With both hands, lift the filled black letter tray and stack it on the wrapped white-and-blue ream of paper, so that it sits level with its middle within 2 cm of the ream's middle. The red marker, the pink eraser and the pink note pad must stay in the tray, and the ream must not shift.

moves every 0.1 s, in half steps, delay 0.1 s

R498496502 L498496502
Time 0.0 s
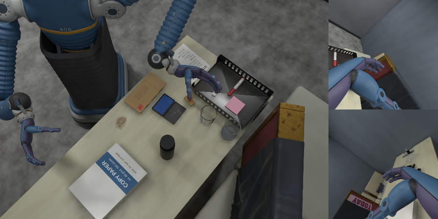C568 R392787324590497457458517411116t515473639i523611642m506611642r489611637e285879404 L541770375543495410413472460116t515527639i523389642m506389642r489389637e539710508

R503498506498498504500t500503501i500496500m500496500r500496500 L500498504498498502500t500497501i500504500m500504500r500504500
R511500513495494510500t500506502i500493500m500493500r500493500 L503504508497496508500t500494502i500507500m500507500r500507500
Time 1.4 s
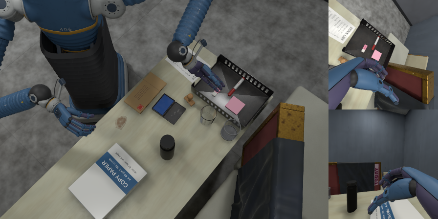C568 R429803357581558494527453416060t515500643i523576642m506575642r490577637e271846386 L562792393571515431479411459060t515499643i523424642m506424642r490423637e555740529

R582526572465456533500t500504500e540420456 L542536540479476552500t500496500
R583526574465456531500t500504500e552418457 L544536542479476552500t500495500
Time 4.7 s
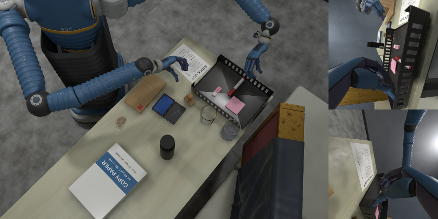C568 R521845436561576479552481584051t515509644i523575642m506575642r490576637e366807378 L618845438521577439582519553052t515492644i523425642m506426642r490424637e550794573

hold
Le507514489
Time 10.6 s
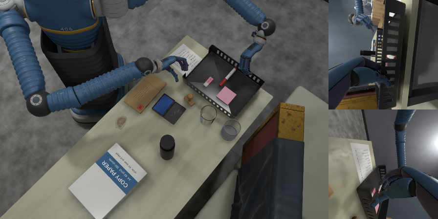C568 R521845436561577480552481584051t515509644i523575642m506575642r490576637e366808378 L611855448517579441590513543000t516459643i523444642m506448642r489450637e544815578

L446496537
L451498533498502502500
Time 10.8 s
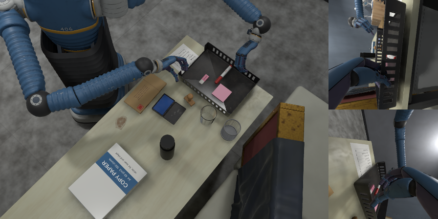C568 R521845436561577480552481584051t515509644i523575642m506575642r490576637e366807378 L606856451517579441589513543000t516459643i523444642m506448642r489450637e542816581

L459502530
L469508525496496504500
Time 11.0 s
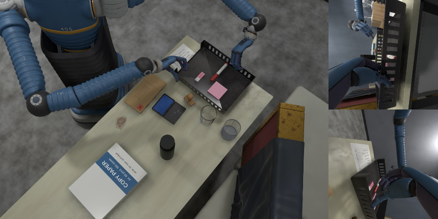C568 R521845436561577480552481584051t515509644i523575642m506575642r490576637e366808378 L600856455516578440590514542000t516459643i523444642m506448642r489450637e537817587

L476510518493490505500
L485508511493484505500t501470493i497517492
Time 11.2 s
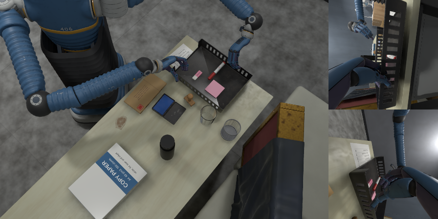C568 R521845436561577480552481584051t515509644i523575642m506575642r490576637e366808378 L598858457517577439588516545000t516459643i524444642m506448642r489449637e534819590

L493506505496482504500
L498500504498488502500
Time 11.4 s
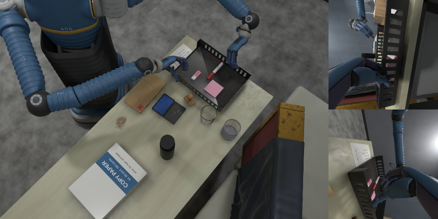C568 R521845436561577480552481584051t515509644i523575642m506575642r490576637e366808378 L598859457520577439584518551000t515459643i523445641m506447642r489448637e532820593

L498498504498494502500
hold
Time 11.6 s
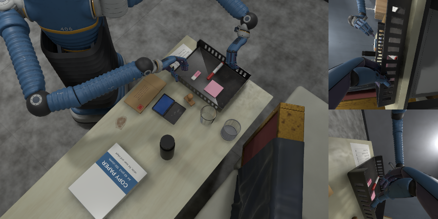C568 R521845436561577480552481584051t515509644i523575642m506575642r490576637e366808378 L598859457521577439583519553000t515459643i523445641m506447642r489448637e531821593

hold
hold
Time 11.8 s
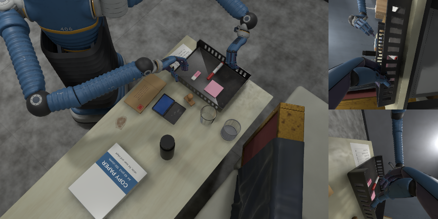C568 R521845436561577480552481584051t515509644i523575642m506575642r490576637e366808378 L598859457521576439583519553000t515459643i523445641m506447642r489448637e531821593

hold
L500494500
L500496500
L500496502500498498500
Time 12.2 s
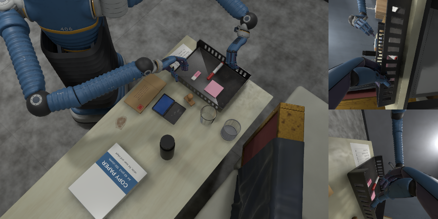C568 R521845436561577480552481584051t515509644i523575642m506575642r490576637e366808378 L598859457521576439583519553000t515459643i523445641m506447642r489448637e531821593

hold
Li497517493m500510494r501505498
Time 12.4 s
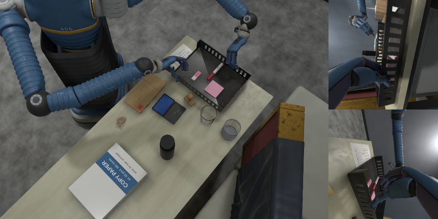C568 R521845436561577480552481584051t515509644i523575642m506575642r490576637e366808378 L598859457522576439583519553000t515459643i524445641m506447642r489448637e531821593

hold
R502498500t499504500i500497500m500497500r500496500
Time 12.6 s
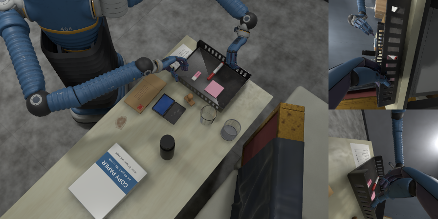C568 R521845436561577480552481584051t515509644i523575642m506575642r490576637e366808378 L598859457522576439583519553000t515459643i524445642m506447642r490448637e531821593

R506502499t499505500i500495500m500495500r500495500
R511512495t500505500r500495500
